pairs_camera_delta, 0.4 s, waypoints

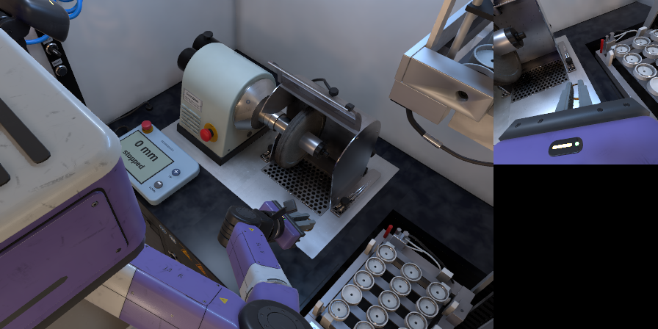R 152 143 1015, 64 5 77, 57 65 -51, 13. Camera 982, 1 -63 -78

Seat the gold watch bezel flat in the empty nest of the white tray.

position x=+44 y=+64 z=-52 rotation rx=-1.0 ry=+3.5 rz=+6.8 grip=+3
